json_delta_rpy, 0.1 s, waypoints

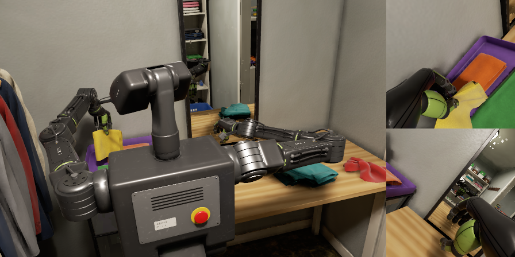R 532 -318 1013, 56 11 -82, 80 15 57, 39, tips 15 20 124, 21 74 125, 4 74 125, -13 75 121, -27 76 109. L 702 169 1053, -7 2 -100, -95 31 7, 0, tips 18 -40 124, 25 -54 125, 4 -51 126, -11 -44 120, -27 -49 109. Base. Camera -605 88 1580, 89 -22 -40, -27 -96 -6

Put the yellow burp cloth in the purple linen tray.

{"right": {"position": {"x": 0.3, "y": 0.5, "z": -0.1}, "rotation": {"roll": -0.2, "pitch": 0.1, "yaw": 0.2}, "grip": 0.40, "thumb": {"thumb_x": 0.1, "thumb_y": -0.1, "thumb_z": 0.0}, "index": {"index_x": -0.1, "index_y": -1.7, "index_z": -0.1}, "middle": {"middle_x": 0.0, "middle_y": 0.1, "middle_z": 0.0}, "ring": {"ring_x": 0.0, "ring_y": 0.1, "ring_z": 0.0}, "little": {"little_x": 0.0, "little_y": -0.6, "little_z": 0.0}}, "left": {"position": {"x": 8.9, "y": -4.1, "z": -7.9}, "rotation": {"roll": -0.2, "pitch": -2.1, "yaw": -11.6}, "grip": 0.01, "thumb": {"thumb_x": 1.6, "thumb_y": -32.0, "thumb_z": -17.1}, "index": {"index_x": -5.5, "index_y": 17.1, "index_z": -8.2}, "middle": {"middle_x": 0.7, "middle_y": 11.0, "middle_z": -6.5}, "ring": {"ring_x": -0.3, "ring_y": 0.0, "ring_z": -0.5}, "little": {"little_x": -0.1, "little_y": -0.5, "little_z": -0.1}}, "base": {"forward": -0.5, "left": -0.3, "turn_left": 0.0}}
